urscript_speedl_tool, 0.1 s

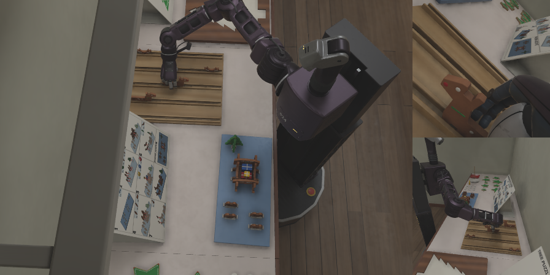R -126 1449 816, 0 100 0, -2 0 -100, 19, tips 12 24 105, 20 55 106, 5 55 105, -8 34 55, -18 33 50. Base. Camera 1485, 0 93 37, 100 0 0

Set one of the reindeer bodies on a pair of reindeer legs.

speedl(in_tool([0.000, 0.000, 0.000, 0.00, 0.00, 0.00]), a=5)
rq_move(194)
set_thumb([0.000, 0.000, 0.000])
set_index([0.000, 0.000, 0.000])
set_middle([0.000, 0.000, 0.000])
set_ring([0.000, 0.000, 0.000])
set_little([0.000, 0.000, 0.000])
set_base([0.000, 0.000, 0.00])
